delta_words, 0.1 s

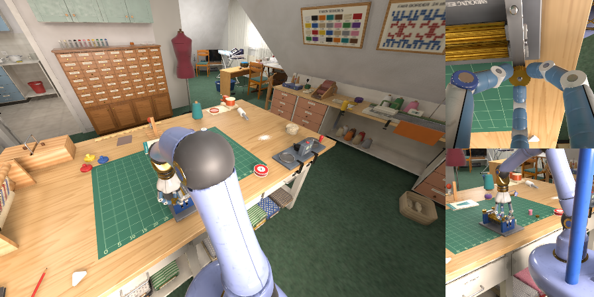R -204 581 423, 0 100 0, 2 0 -100, 20, tips 0 -17 146, 16 9 146, -16 9 146. Camera 689, 0 60 80, 100 0 0

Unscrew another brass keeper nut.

R left 1 up 1 near 1 ccw 22 close 15t500513494i485490492m516491491
